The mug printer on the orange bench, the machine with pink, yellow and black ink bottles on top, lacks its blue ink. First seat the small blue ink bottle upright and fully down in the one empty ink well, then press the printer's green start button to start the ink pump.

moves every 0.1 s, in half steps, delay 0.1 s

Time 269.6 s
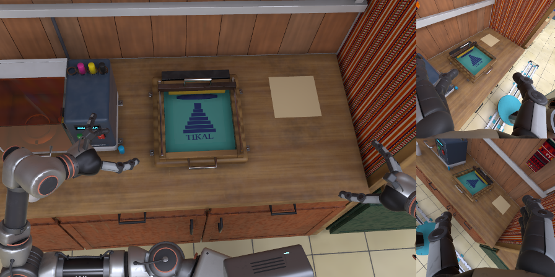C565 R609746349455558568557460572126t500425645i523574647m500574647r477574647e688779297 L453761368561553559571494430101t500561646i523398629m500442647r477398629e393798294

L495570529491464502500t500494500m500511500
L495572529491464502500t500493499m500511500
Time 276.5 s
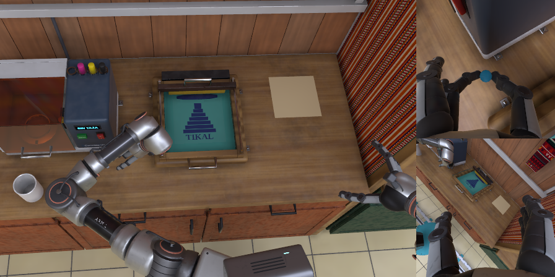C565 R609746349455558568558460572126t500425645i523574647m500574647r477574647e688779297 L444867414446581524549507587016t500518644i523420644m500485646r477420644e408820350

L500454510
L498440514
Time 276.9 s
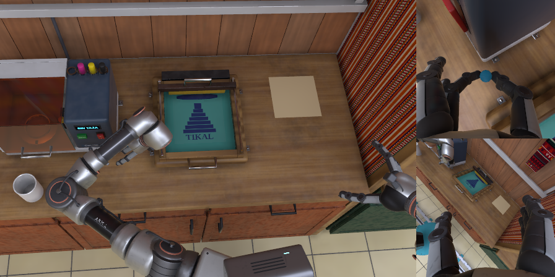C565 R609746349455558568558460572126t500425645i523574647m500574647r477574647e688779297 L444858416446581524549507587016t500518644i523422645m500485646r477422645e409818352

L498432514e504444515
L498434514500502500500e504446512
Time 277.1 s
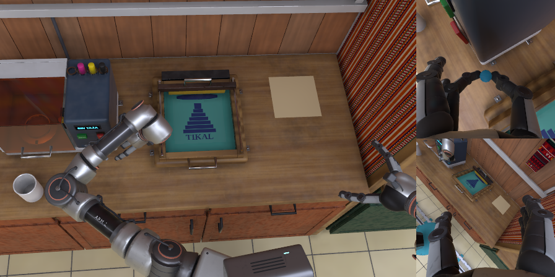C565 R609746349455558568558460572126t500425645i523574647m500574647r477574647e688779297 L444851418446581524549507587016t500518644i523422645m500485646r477422645e409813353

Re500500500 L497432515e503444508
Re498500501 L498432517e506444508
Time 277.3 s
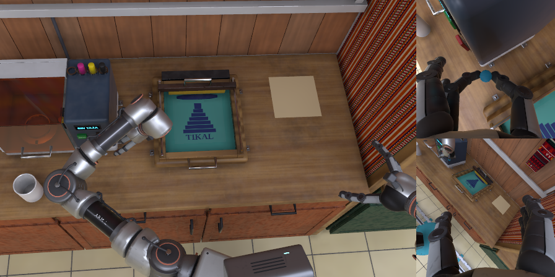C565 R609746349455558568558460572126t500425645i523574647m500574647r477574647e688779297 L444843419446581524550507586016t500518644i523422645m500485646r477422645e410807355

Re498500501 L496430518e509444508
L493424521e511442507
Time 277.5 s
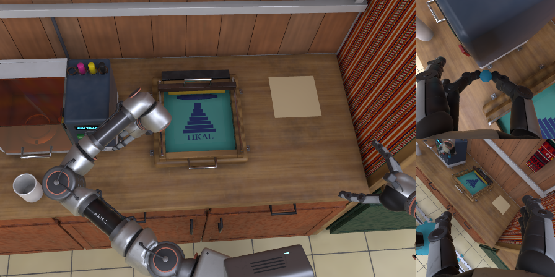C565 R609746349455558568558460572126t500425645i523574647m500574647r477574647e688779297 L443836421447581525550507586016t500518644i523422645m500485646r477422645e410801355

L488412527e512440506
L480408536501502502500e515444506
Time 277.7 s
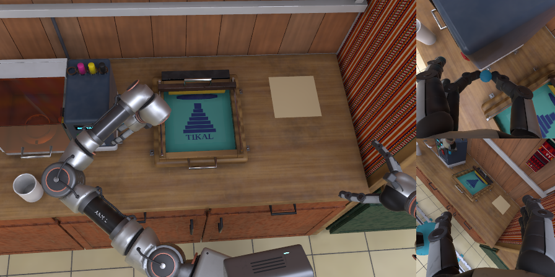C565 R609746349455558568558460572126t500425645i523574647m500574647r477574647e688779297 L443828423447581525550507586016t500518644i523422645m500485646r477422645e411795356

L471410544e516454508
L458420551e516466510
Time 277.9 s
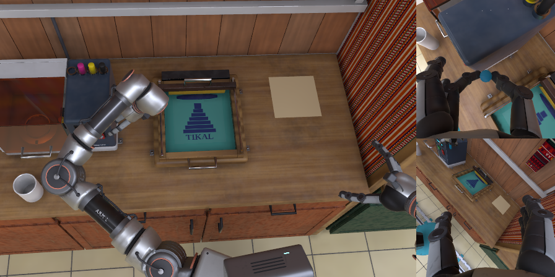C565 R609746349455558568558460572126t500425645i523574647m500574647r477574647e688779297 L441818427447581525551507586016t500518644i523422645m500485646r477422645e413789357

L448434556e516472510
L437450562
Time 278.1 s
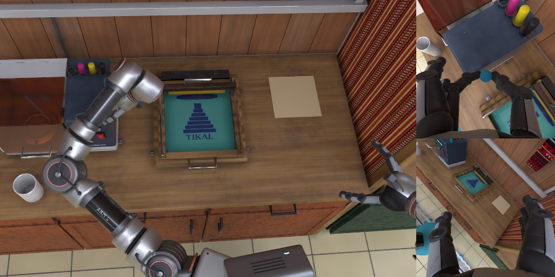C565 R609746348455558568558460572126t500425645i523574647m500574647r477574647e688779297 L436809433447581525551507586016t500518644i523422645m500485646r477422645e415785358

L428468564501502502500
L424482565
